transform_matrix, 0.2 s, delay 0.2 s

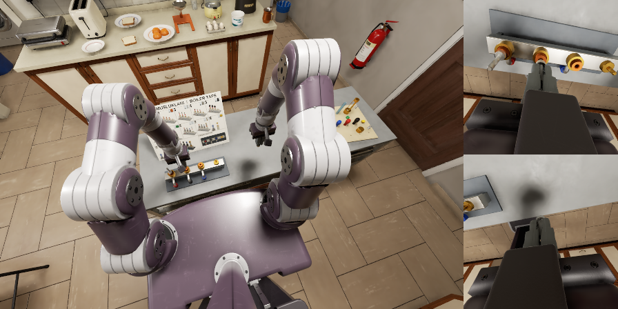R 369 -250 1048, 0 0 -100, -1 -100 0, 7. L 387 113 975, 0 0 -100, 0 -100 0, 7. Base. Camera 4 -18 1714, 45 -13 -89, -27 -96 0
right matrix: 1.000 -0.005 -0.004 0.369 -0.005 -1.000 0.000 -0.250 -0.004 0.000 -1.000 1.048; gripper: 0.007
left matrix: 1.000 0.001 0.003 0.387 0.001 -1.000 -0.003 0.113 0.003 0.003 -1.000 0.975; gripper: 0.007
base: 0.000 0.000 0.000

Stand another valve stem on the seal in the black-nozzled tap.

right matrix: 1.000 -0.005 -0.004 0.369 -0.005 -1.000 -0.001 -0.250 -0.004 0.001 -1.000 1.048; gripper: 0.006
left matrix: 1.000 -0.006 0.003 0.387 -0.006 -1.000 0.004 0.112 0.003 -0.004 -1.000 0.972; gripper: 0.005
